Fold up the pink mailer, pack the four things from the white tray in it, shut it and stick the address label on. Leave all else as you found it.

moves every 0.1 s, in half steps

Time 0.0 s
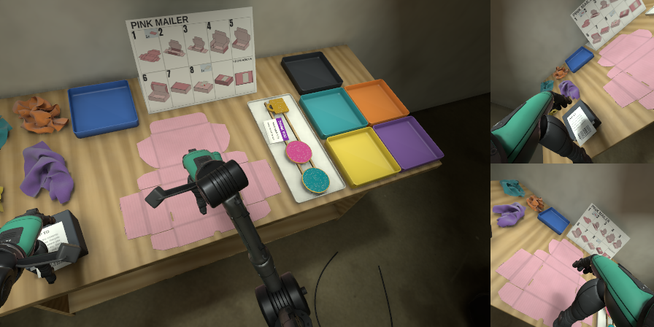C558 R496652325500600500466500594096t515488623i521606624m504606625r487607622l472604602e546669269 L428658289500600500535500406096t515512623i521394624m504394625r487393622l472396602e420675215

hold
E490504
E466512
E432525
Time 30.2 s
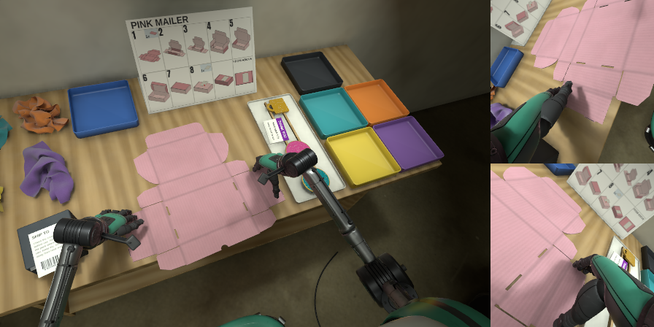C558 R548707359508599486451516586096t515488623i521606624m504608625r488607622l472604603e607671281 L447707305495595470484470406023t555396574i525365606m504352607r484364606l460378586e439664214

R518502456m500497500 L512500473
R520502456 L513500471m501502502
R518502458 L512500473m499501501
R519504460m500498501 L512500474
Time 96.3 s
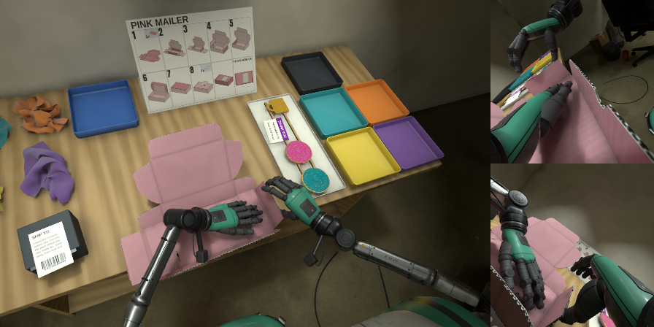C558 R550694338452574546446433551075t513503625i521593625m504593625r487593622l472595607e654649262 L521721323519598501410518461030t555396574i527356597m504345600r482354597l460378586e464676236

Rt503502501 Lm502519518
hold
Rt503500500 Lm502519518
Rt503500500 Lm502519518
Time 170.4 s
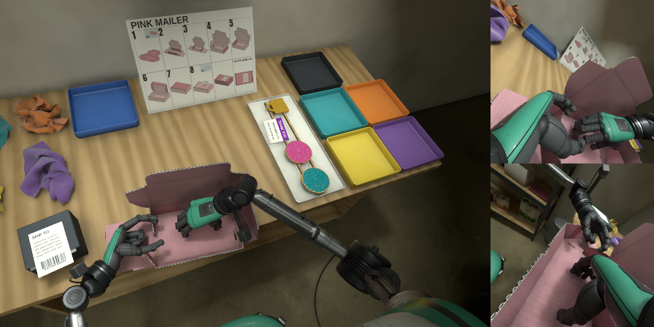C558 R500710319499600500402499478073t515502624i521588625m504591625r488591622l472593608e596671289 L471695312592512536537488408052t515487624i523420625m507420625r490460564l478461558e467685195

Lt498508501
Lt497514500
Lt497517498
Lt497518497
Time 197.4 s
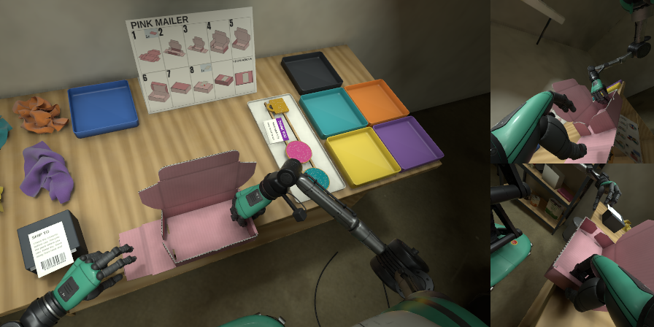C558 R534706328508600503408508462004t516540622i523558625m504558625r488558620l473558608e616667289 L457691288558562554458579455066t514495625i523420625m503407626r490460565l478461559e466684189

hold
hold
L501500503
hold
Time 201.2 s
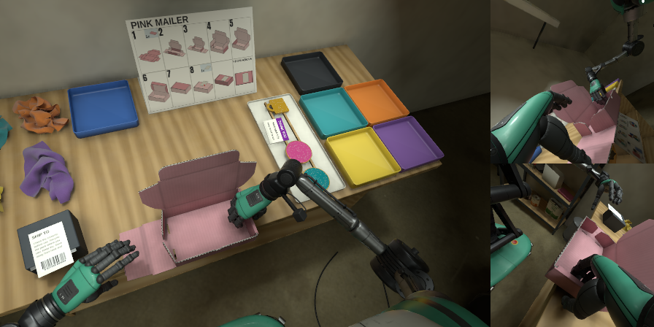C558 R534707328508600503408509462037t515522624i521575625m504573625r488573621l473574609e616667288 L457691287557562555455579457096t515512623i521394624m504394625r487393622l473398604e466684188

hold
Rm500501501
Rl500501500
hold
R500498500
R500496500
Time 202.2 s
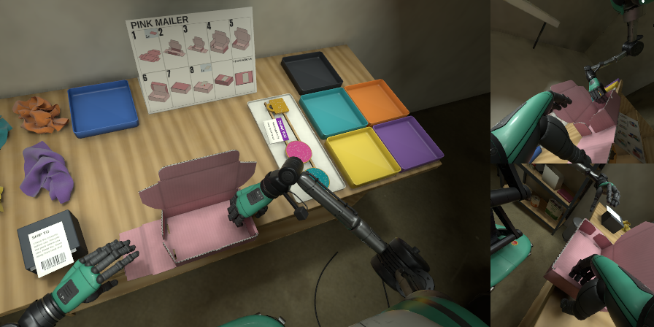C558 R534704328508600503408509462041t515519624i521575625m504575626r488575621l472578609e616666289 L457691287557562555455579457096t515512623i521394624m504394625r487393622l473398603e466684188

hold
hold
hold
hold
R501498498
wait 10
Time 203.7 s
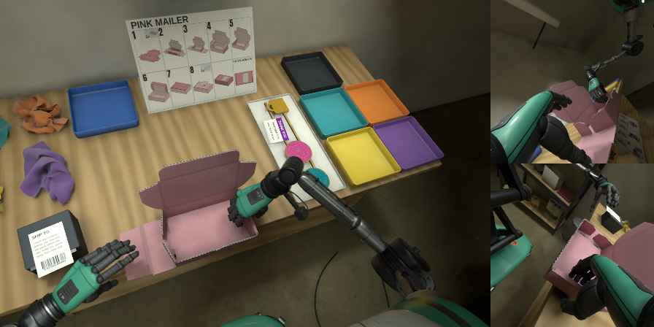C558 R534703327508600503408509462041t515519624i521575625m504575626r488575621l472578609e616666289 L457691287557562555455579457096t515512623i521394624m504394625r487393622l472397603e466684188

hold
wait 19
R497460503499504504500t500499500m500501500r500501500
R488424504497506508500t500493500i500506500m500506500r500507500l500506500
R465428496497506508500t500488500i500512500m500512500r500512500l500512500
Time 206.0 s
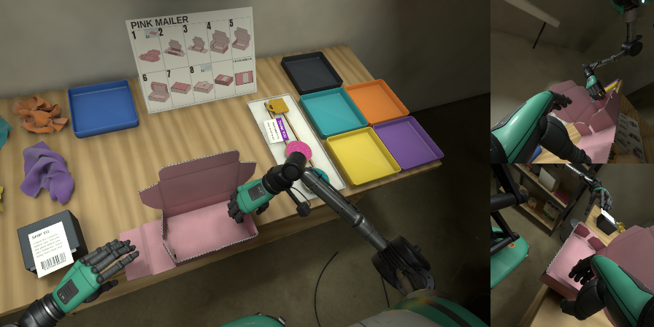C558 R533696328505600502407506464044t515517624i521577625m504577626r488577622l472579609e616665290 L457691287557562555455579457096t515512623i521394624m504394625r487393622l472397603e466684188

R439460482498502506500t500486500i500514500m500514500r500514500l500513499
R419484472
R409490471499500502500l500503499
R405494467
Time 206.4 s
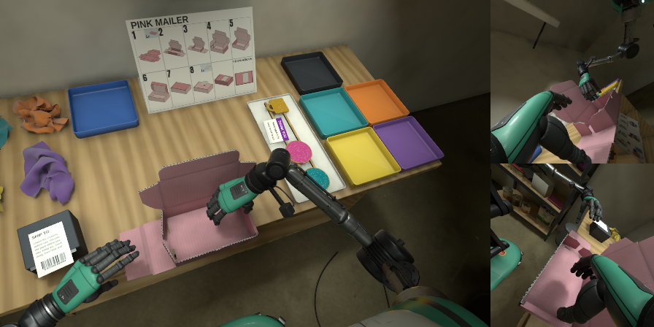C558 R518691323503600501407503464071t515504624i521590626m503590626r488591622l472592608e605666293 L457691287557562555455579457096t515512623i521394624m504394625r487393622l472397603e466684188

R407494468
R407494468499500502500
R407494468
R407502468
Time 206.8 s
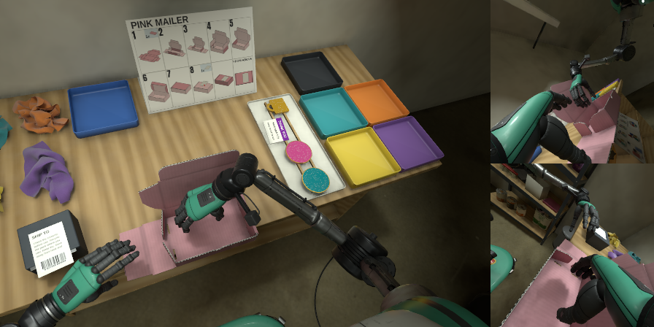C558 R499690317503600500407503464072t515503624i521590625m503591626r488591622l472593608e590666295 L457691287557562555455579457096t515512623i521394624m504394625r487393622l472397603e466684188

R410512471 L500502500
R424530474 L497514503506500496500
R441548480 L492530504510498491500
R468572488 L490538505510498489500
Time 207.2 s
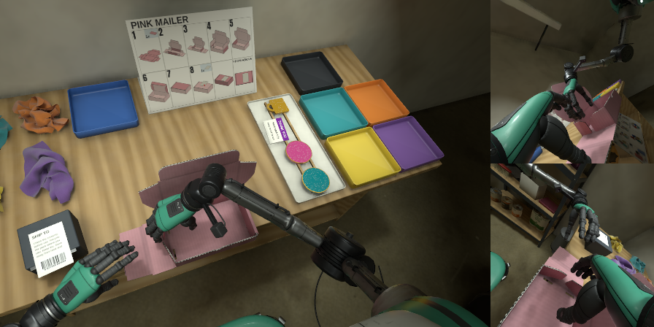C558 R483695311503600500407503464072t515503624i521590625m503591626r488591622l472593608e578665293 L456693288558558557458581460096t515512623i521394624m504394625r487393622l472397603e467684190

R489586496 L492538505510498489500
R501572498 L497536508510498491500
R503546499501500503500 L506538507507498492500
R502526501 L514538507507500494500
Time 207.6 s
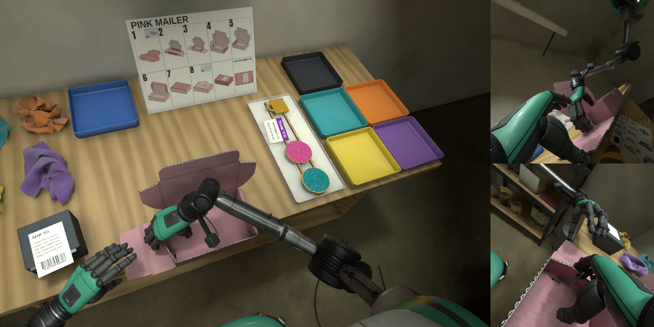C558 R481709311502600500407502464072t515503624i521590625m503591626r488591622l472593608e577669290 L455701289561550561465587465096t515512623i521394624m504394625r487393622l472397603e469686194

R502522501 L521536508504500495500
Rm500501500 L524520511
L523502513500500500500
Ri501501500m500502501 L517486511e505500493
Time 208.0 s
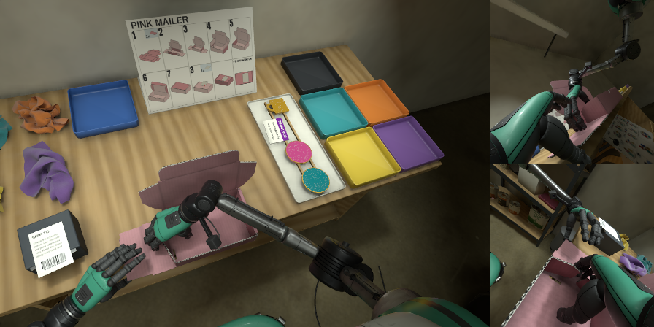C558 R481709311500600500407500464072t515503624i521590625m504590625r488591622l472593608e578669289 L460705291562547562466588467096t515512623i521394624m504394625r487393622l472397603e472686196

L509476505
L501470503
L499468502
Rm500503501 L502468505
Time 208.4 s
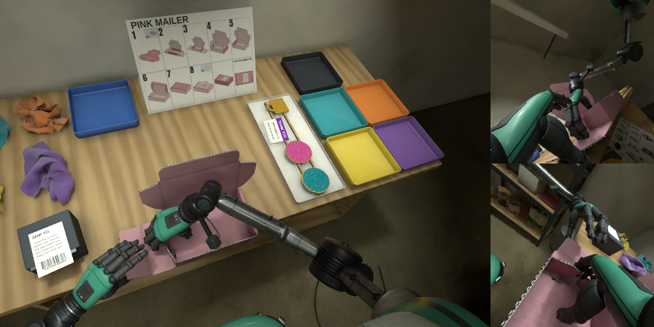C558 R481709311500600501407500465072t515503624i521590625m504590625r488591622l472593608e578669289 L461700292562547562466588467096t515514622i521394624m504394625r487393622l472397603e472686194

Rt499499500 L504470508t501498501
L505470510
L507470511t500496501
Rm500504502 L505480508
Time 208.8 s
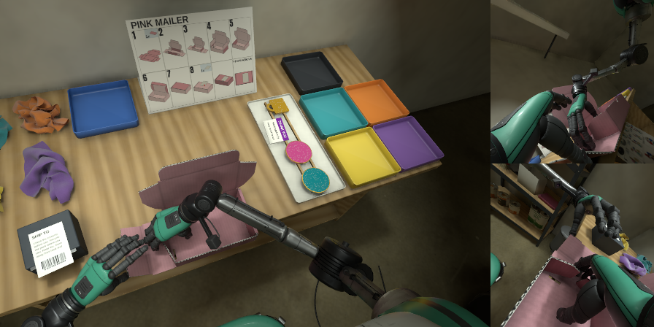C558 R481709311500600501406500465072t515503624i521590625m504590625r488591622l472593608e578669289 L463694293562547562466588467096t516515622i521394624m504394625r487393622l472397603e473686194

Lt500495501
Lt499496501
Ri500501500m499505502 Lt499496501
Lt499496501
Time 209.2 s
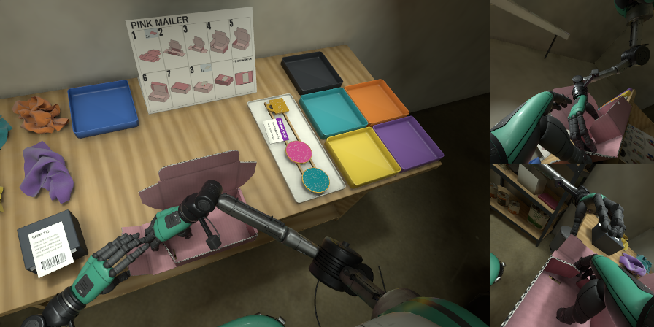C558 R481709311499600501406500465072t515503624i521591625m504589625r488591622l472593608e578669289 L463693294562547562466588467096t516513622i521394624m504394625r487393622l472397603e473686194

Lt499495501
hold
Rm500506502 Lt499495501
Ri500499500
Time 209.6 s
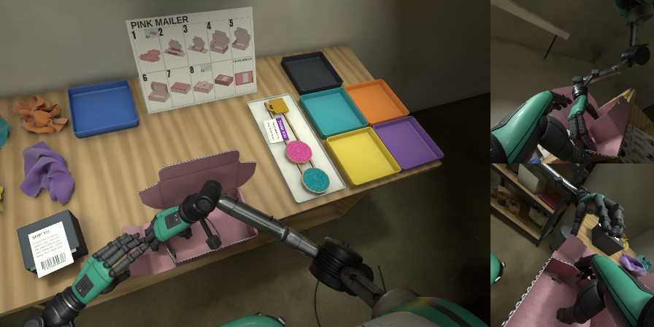C558 R481709311499600501406500465072t515503624i521591625m504589625r488591622l472593608e578669289 L463693294562547562466588467096t516510623i521394624m504394625r487393622l472397603e473686194

Rm500507502 L502496505
L508488514t498498500
L514482520
L517482523
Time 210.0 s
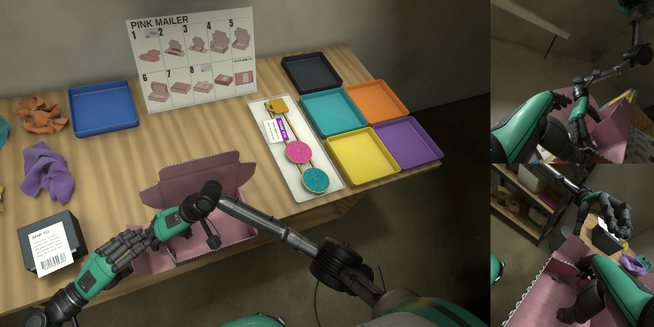C558 R481709311499600501406499465072t515503624i521591625m504590625r488591622l472593608e578669289 L465690296562547562466588467096t515510623i521394624m504394625r487393622l472397603e473686195

Rm499508501 L520486522e497500503
L521488523
L523492519
L525494518
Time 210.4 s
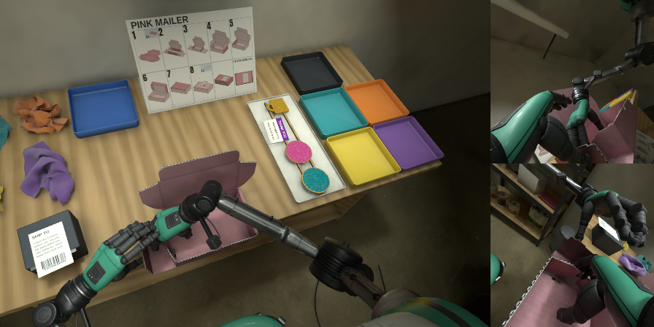C558 R481709311499600501406500465072t515503624i521591625m504590625r488591622l472593608e578669289 L469688300562548562466588467096t515510623i521394624m504394625r487393622l472397603e473687195

L511498506
Rm499508502 L483500489
Rm499508502 L461504477e481494487
L453508472500500500500t502497501
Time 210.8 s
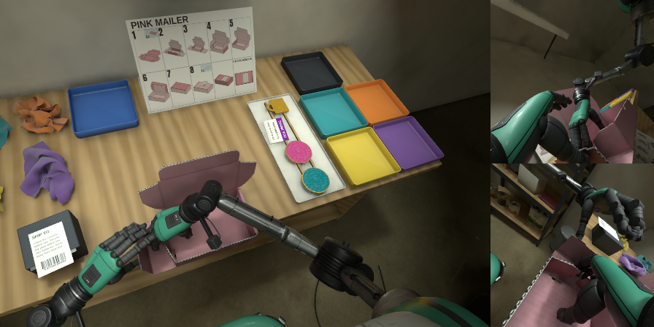C558 R481709311499600501407500465072t515503624i521590625m504590625r488591622l472593608e578669289 L466688297562548562466588467096t513510623i521394624m504394625r487393622l472397603e472686194

L453512470497500501500
Rt500498500m499509502 L453514470497500503500
L464514476497500503500t502499500
L481508489t501502500
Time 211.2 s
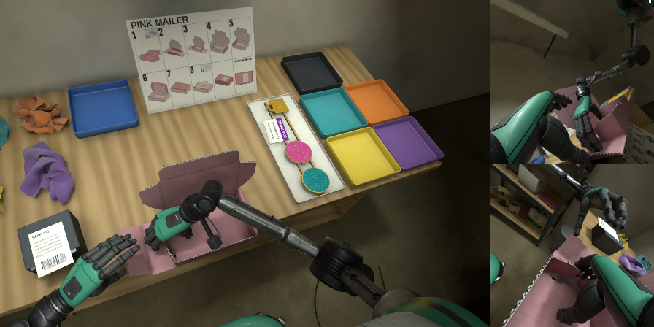C558 R481709311499600501407499465074t515502624i521590625m504590625r488591622l472593608e578669289 L458690291561550562464587465096t516508623i521394624m504394625r487393622l472397603e468685192

Lt500504500
Rm499509501 Lt499504500
Rt500501500
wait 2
L495502502
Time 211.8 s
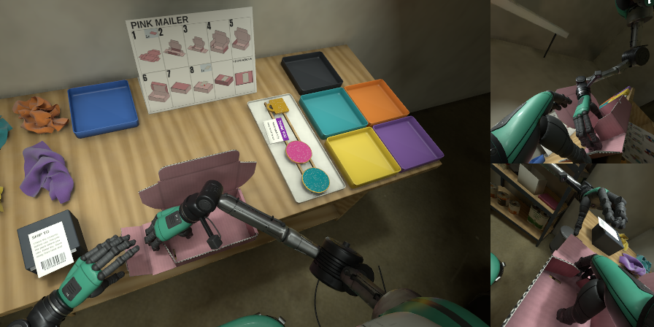C558 R481709311499600501407499464073t515502624i521590625m504591625r488591622l472593608e578669289 L458690291561550562464587465096t515512623i521394624m504394625r487393622l472397603e468685192

hold
hold
hold
hold
Rt501501500
hold
hold
Rt501502500
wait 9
Rm499508502
hold
hold
hold
hold
hold
hold
hold
Rt500502501
hold
hold
Rt500501500
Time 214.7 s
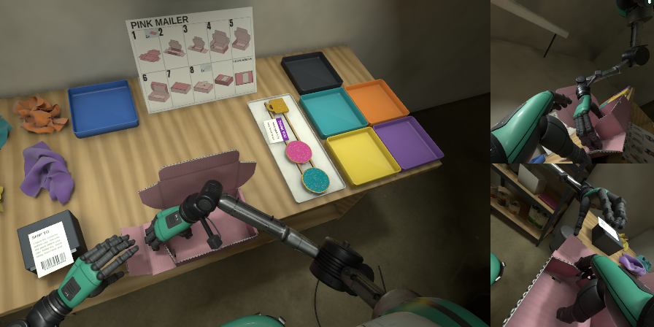C558 R481709311499600501407500464072t515503625i521590625m504591625r488591622l472593608e578669289 L458690291561550562464587465096t515512623i521394624m504394625r487393622l472397603e468685192

Rt500499500m500506501
Rt500503500i500497500m500501500
Rt500507500i500495500m500498500
Rm500498500
Rt500507500i500498500 L499502502
